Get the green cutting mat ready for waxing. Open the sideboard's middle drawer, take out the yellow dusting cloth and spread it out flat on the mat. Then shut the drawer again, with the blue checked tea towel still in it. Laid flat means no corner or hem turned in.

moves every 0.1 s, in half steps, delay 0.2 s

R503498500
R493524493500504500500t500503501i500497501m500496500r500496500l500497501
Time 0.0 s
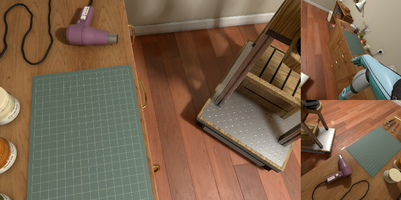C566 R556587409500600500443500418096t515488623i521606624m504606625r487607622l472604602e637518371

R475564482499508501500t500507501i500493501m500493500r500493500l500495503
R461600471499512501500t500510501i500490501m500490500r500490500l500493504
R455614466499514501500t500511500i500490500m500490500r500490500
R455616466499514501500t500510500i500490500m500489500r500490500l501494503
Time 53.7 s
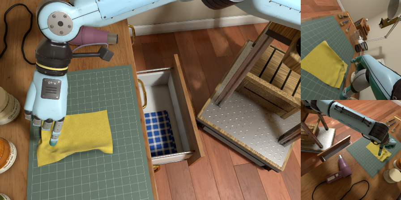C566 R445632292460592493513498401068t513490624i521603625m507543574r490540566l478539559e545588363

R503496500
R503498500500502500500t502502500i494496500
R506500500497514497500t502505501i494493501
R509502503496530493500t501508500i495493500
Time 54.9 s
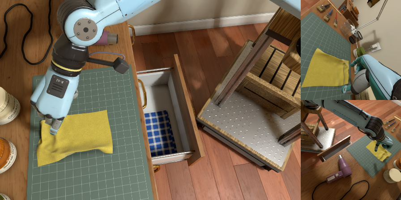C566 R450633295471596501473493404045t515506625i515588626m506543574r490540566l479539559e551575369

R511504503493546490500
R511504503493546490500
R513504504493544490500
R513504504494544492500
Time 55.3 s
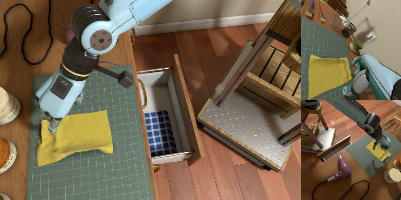C566 R452635296478597503447491416049t516503624i515591625m506543575r490541566l479539560e556566366

R511504505494544492500
R513504504493546490500
R511502505493546490500
R510504504493546490500
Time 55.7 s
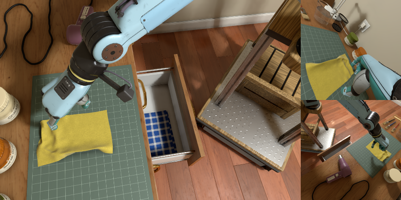C566 R454636296485599504426491433049t516503624i515591625m506543575r490541566l479539560e561559357

R510504504494546492500
R510506504496546490500
R510504504494546489500
R509508503493542490500
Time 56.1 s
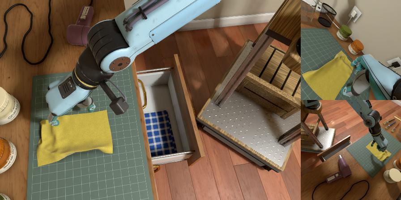C566 R455638297492600502410493457049t516503624i515591625m506543575r490541566l479539560e566556347

R510520504496530493500
R510536504
R509544503
R506544503
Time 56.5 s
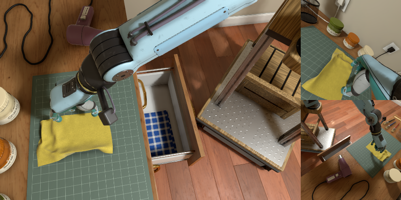C566 R457639297497600499402497479049t516503624i515591625m506543575r490541566l479539560e569555337

R504536501
R503528500
R503516500
hold
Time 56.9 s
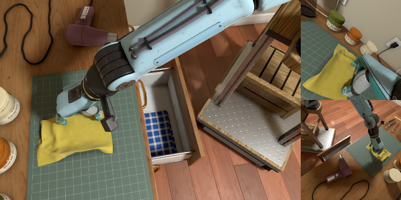C566 R458647298499600500402498483049t516503624i515591625m506543575r490541566l479539560e568557335

hold
hold
R504500510t499500500
R508500518t499499501
R509500525
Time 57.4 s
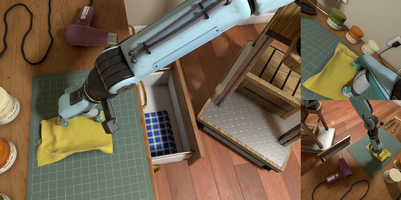C566 R458650297499600500402499483049t516503624i515591625m506543575r490541566l479539560e567558334

R509500528
R509500528
R509500528t498501500
R511500527
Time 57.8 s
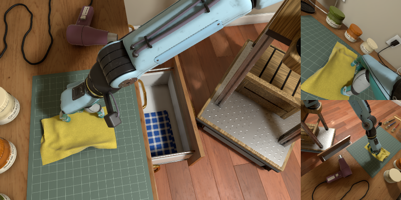C566 R459650301499600500402499483050t516502625i515591625m506543575r490541566l479539560e568557336

R511500529
R511500529t498501499
R509500528
R508500518
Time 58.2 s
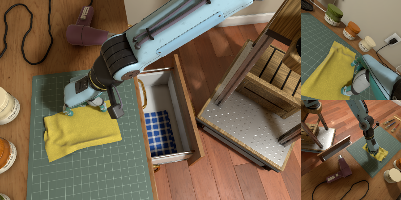C566 R460650306499600500402499483050t515502625i515591625m506543575r490541566l479539560e568555339

hold
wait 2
R504500504500500500500
R507502504
R511502505501502499500t500500501
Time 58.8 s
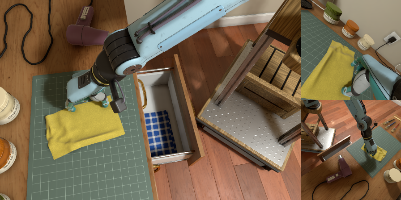C566 R461650308499600500402499483049t514503624i515591625m506543575r490541566l479539560e569554341

R516502504500506500500
R520502505500508500500
R521502507500508500500t501498500
R523502505500506500500
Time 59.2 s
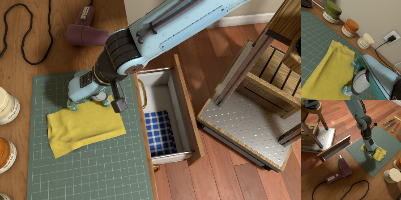C566 R462650309500600500401500485048t514504625i515591625m506543575r490541566l479539560e570553341

R521502507500508500500
R521502504499508501500
R521502504499508501500
Rt501498499
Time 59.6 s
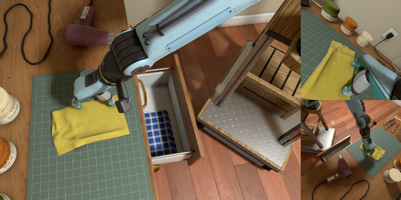C566 R466650310500600500401500489049t514503625i515591625m506543575r490541566l479539560e572551338

R510502501
hold
R504500501501500501500
hold
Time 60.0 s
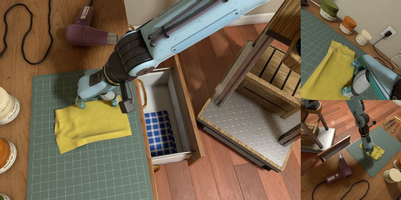C566 R467650310500600499400500492050t515502624i515591625m506543575r490541566l479539560e574550337

hold
R503498500t501500501
R503496500
R503494500
R503490500
R503480500
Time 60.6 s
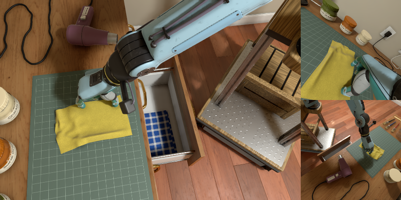C566 R468650310500600500400500492050t515502624i515591625m506543575r490541566l479539560e575550336

R500470500t499500500
R493464499500498500500t499501500e499492518
R482466496500496500500
R463474492500494500500
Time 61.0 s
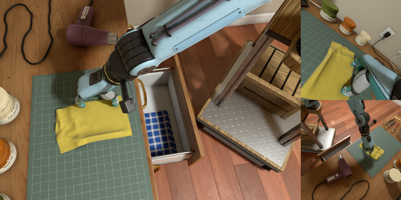C566 R468648310500600500400500492050t516502625i515591625m506543575r490541566l479539560e575549336

R447486486500492500500
R437492485499490501500
R434496482499488501500
R434496482499488501500
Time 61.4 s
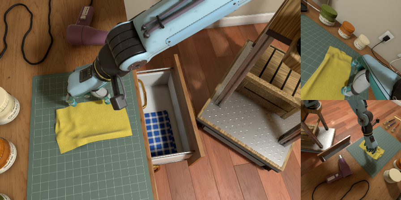C566 R462644309500600500401500489050t515502625i515591625m506543575r490541566l479539560e572551340

R439498483499490501500
R460502490499492501500
R484508496
R506514500
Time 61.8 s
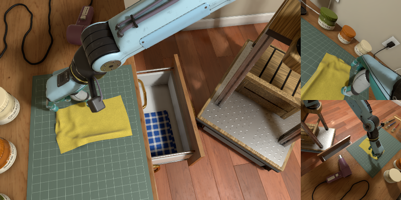C566 R450644305500600500402500482050t515502625i515591625m506543575r490541566l479539560e563560342

R517518502
R521514504
R521508504
R518506504
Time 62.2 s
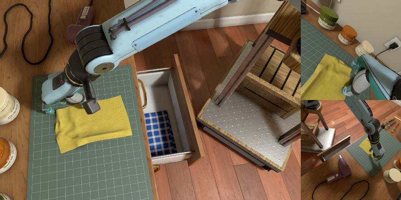C566 R449646305499600500402499480050t515503625i515591625m506543575r490541566l479539560e561562342

R516506504
R516506504
R516506504
R516504504
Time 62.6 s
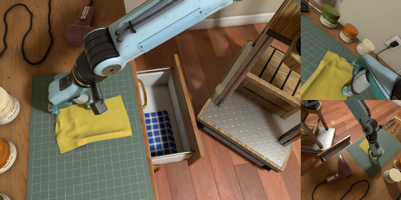C566 R452648306499600499402499480050t515502625i515591625m506543575r490541566l479539560e562560342

R516504504
R514502502
R514500502
hold
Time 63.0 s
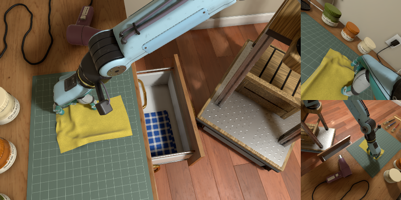C566 R454650306499600499402499480050t515502625i515591625m506543575r490541566l479539560e564559342

hold
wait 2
Rt500492500i506507500
hold
hold
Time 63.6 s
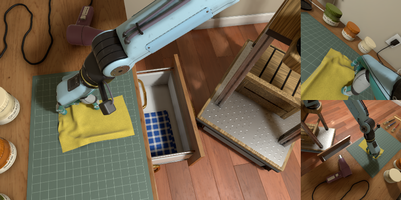C566 R455650306499600499402499480049t515503625i515591625m506543575r490541566l479539560e564558342

Ri501502500
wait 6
R501496501
hold
R501494501
R501492501
R504488501
R504480501
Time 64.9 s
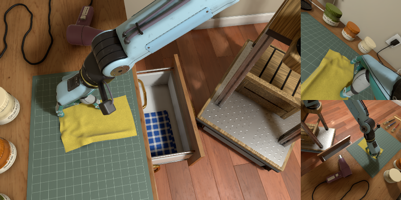C566 R455650306499600499402499480061t515495625i521598625m506543575r490541566l479539560e564558342

R504468501
R504450501
R511430505
R540418516
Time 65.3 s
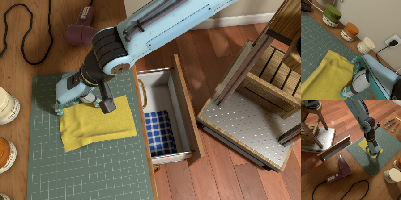C566 R456648306499600499402499480061t515495625i521598625m506543575r490541566l479539560e565557343

R570416528501502499500
R594418537501504499500
R597426537501506499500
R570450528
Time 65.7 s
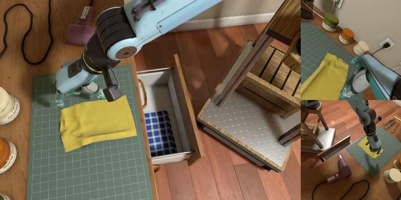C566 R459637308499600499402499480061t515495625i521598625m506543575r490541566l479539560e572549345

R539474515
hold
R504496501
hold
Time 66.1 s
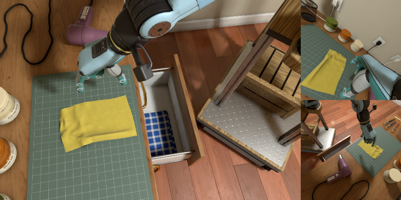C566 R473626314499600500402499483061t515495625i521598625m506543575r490541566l479539560e585538348

R508498500t500501500i494496500
R547506497500504500500t500504500i494492500
R590514492500510500500t501508500i496490500
R623520487500514500500t500510500i499490500
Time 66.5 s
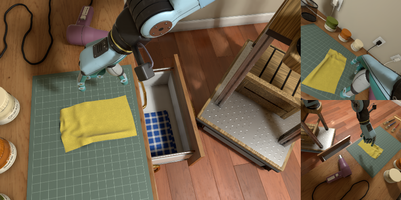C566 R474626314500600500401500483059t515496625i517596625m506543575r490541566l479539560e585538348

R635522485500514500500t500510500i500490500
R637524487500514500500t500510500i500489500
R636526488500514500500t500510500i500489500
R623536490500514500500t500509500i500489500e581478467
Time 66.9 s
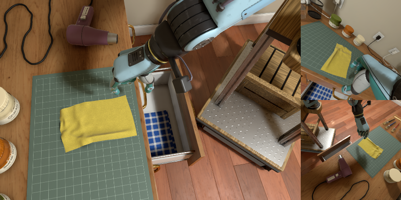C566 R494630311500600500400500490040t515508625i515583625m506543575r490541566l479539560e598531343

R609546493500514500500t500509500i500489500
R586556496501512501500t500509500i500489500
R561564497502510507500t500510500i500489500
R542570499502508510500t500510500i500495500
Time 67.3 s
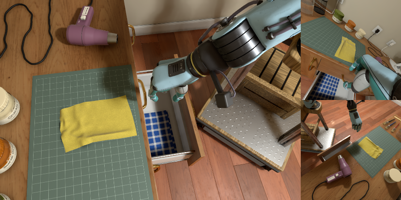C566 R515637310499600500400499499022t515519625i515569626m506543575r490541566l479539560e613526336

R533574501502508513500t500511500i500495500
R527588504502508516500t500505498i501493498m500500499e538594321
R521606507502510518500t500501500i500498500e529628307
R516620509502512521500t500502500e520660307
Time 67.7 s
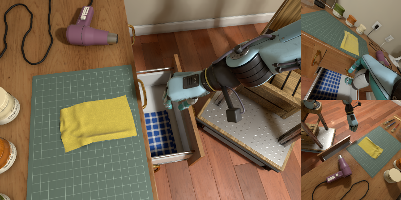C566 R522650309494600501400494504005t515531625i515560626m506543575r490541566l479539560e621532316

R514628511503512523500t501511497i502491497m500500499r500500499l500500499e517686320
R514632511502512524500t500501500i500501500m500500501r500499500l500499500e518706338
R520634511502512524500t500501500i500499500m500500501l501500500e530716361
R533632512502512524500t501510497i501491497m500500499r500500498l500500499e548724386
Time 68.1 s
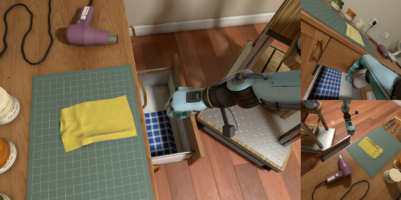C566 R525668310484599502402484510000t515535624i516556625m506543574r490541566l479539560e625557284

R550626514502512524500t500499501i500502501m500501500r500501500l500501500e578730409
R574612518505514530500
R595596522508516535500m500500501r500500501l500500501
R612572521509518537500i499503500
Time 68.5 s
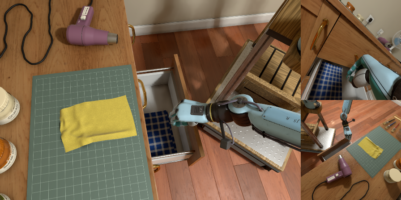C566 R530694312469595506407468517000t516538624i517554625m506544574r490541565l479539559e632594262

R619554522509518537500
R618544521509516534500
R609544518509514531500
R592552516508512527500
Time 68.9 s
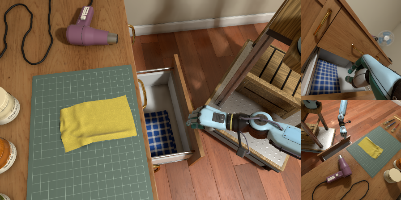C566 R549707316450585515418448524001t515535625i516558625m506544575r490540566l478539560e667634260

R564568511
R537584508
R516594504
R507586501501502499500
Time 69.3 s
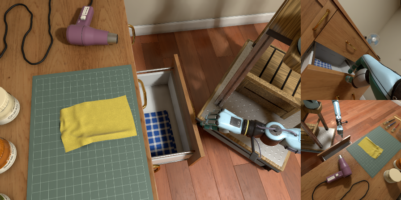C566 R562714319439577521428436526001t515535625i516558625m506544575r490540566l478539560e703664284

R503556500
hold
hold
hold
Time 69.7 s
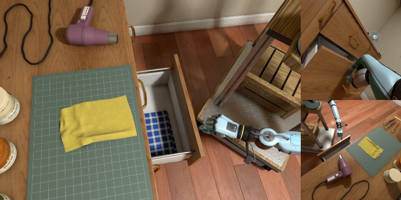C566 R564729319439576522428435526001t515535625i516558625m506544575r490540566l478539560e706677295

hold
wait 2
R499500501
hold
hold
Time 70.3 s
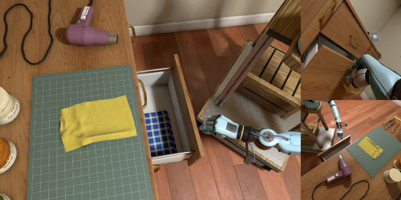C566 R564730319440577522428436526001t515535625i516558625m506544575r490540566l478539560e706678295

R499498501
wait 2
Re498498496
Re495490487
Re492484482
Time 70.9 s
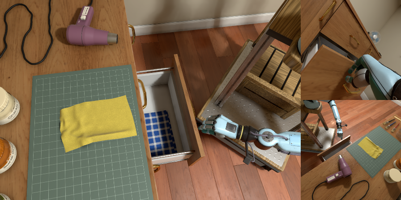C566 R564730319440577522428436526001t515535625i516558625m506544575r490540566l478539560e706678295

Re490482479
Re491484480
Re491484480
Re491486483
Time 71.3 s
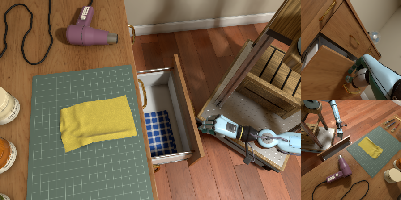C566 R564730319440577522428436526001t515535625i516558625m506544575r490540566l478539560e705676292

Re491486483
Re493486485
Re491486486
Re491488486
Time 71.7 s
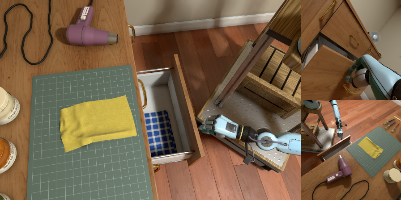C566 R564730319440577522428436526001t515535625i516558625m506544575r490540566l478539560e703673289

R486500498
R469502495
R449502493500496500500
R450500494
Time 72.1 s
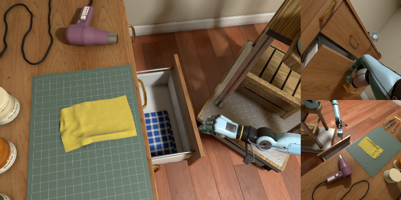C566 R564730319440577522428436526001t515535625i516558625m506544575r490540566l478539560e702671286

R466500495i499505502
Ri499508503
R493500499500498500500i499509503
Ri498510503
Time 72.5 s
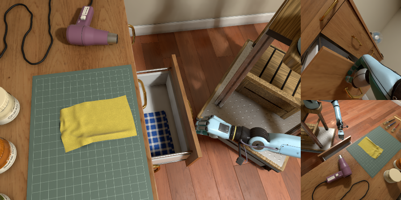C566 R556730318439577521428436525000t515535625i517552623m506544574r490540566l478539560e696675284

Ri498512503
Ri498513504
Ri498514504
Rt500496500i498518503
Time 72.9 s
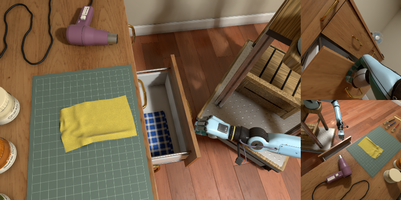C566 R556730318439577521427436525000t515535625i517553624m506544574r490540566l478539560e695675285

Rt500493500i497523502
Rt500490500i497529501
Rt500489500i498534500
Rt500489500i499537498
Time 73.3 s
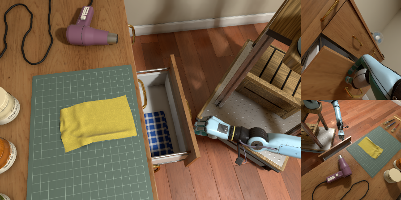C566 R556730318439577521427436525003t515532625i516556624m506544574r490540566l478539560e696675285

Rt500491500i500533497
hold
hold
Ri502512499
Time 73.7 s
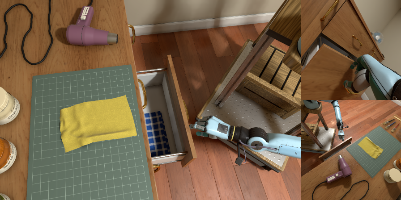C566 R556730318439577521427436525029t515519625i514582624m506544574r490540566l478539560e695675285

Ri502511500
Ri502509501
Ri502507502
Ri502506502e496498496
Ri502505501
Ri502504501e493496493
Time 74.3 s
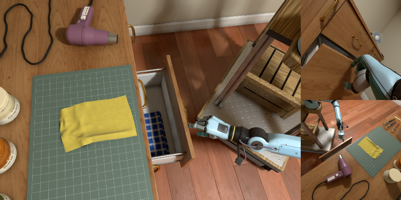C566 R556730318439576521428435525033t515516625i515585625m506544574r490540566l478539560e695675285

Ri502503500
Ri502502500
Ri502501500
Ri501500500
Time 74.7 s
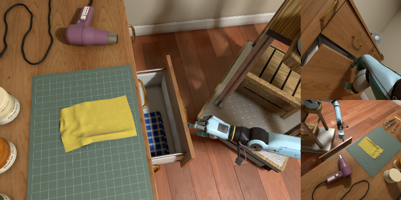C566 R556730318439576521428435525033t515516625i515584626m506544574r490540566l478539560e695674284

Ri501499500
Ri501498500
R499500501i501498501
R494500500498500496500t500502499i500499500
R482500499494504486500t500505500i499496500
